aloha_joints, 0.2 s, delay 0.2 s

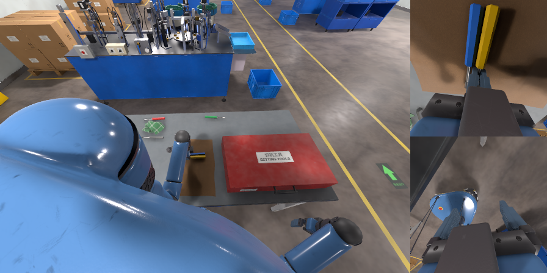R joints 28 -9 117 0 -109 -28, 342 -353 838, 0 0 -100, 0 -100 0, 94. L joints 24 -7 111 0 -105 -80, 364 344 817, 0 0 -100, -82 -57 0, 7. Torso joints 695. Base. Head 32 55. Camera 91 38 1610, 49 30 -82, 53 -85 0
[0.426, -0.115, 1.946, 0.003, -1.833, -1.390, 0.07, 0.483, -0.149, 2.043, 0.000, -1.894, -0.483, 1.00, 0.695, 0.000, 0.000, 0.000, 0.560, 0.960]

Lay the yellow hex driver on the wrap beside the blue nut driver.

[0.429, -0.118, 1.936, 0.004, -1.819, -1.392, 0.05, 0.483, -0.149, 2.043, 0.000, -1.894, -0.483, 1.00, 0.695, 0.000, 0.000, -0.001, 0.560, 0.960]
